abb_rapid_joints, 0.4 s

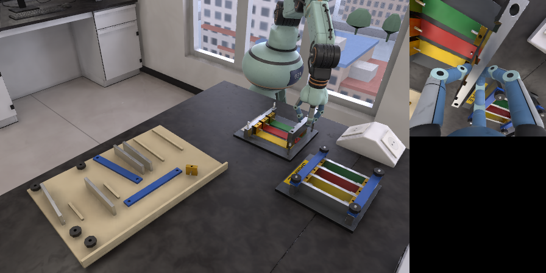R joints 52 60 50 1 69 -50, 410 -536 111, -4 -1 -100, 100 -4 -4, 10, tips 0 -20 147, 9 8 143, -2 7 145. Torso joints 322. Base. Camera 775 -1507 733, -54 61 -58, 75 66 0
MoveAbsJ [51.6,59.8,50.4,0.8,68.5,-49.9], vmax, fine, tool0;
g_MoveTo 10.2;
Set_thumb [0.0,-20.2,146.7];
Set_index [8.5,7.5,143.0];
Set_middle [-2.1,7.5,145.3];
Set_torso [321.5];
Set_base [0.0,0.0,0.0];

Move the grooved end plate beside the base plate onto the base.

MoveAbsJ [51.5,60.2,51.4,0.8,66.6,-50.3], vmax, fine, tool0;
g_MoveTo 10.1;
Set_thumb [1.0,5.0,132.6];
Set_index [-10.0,-5.4,128.2];
Set_middle [15.1,-16.3,125.3];
Set_base [-0.1,0.0,0.0];
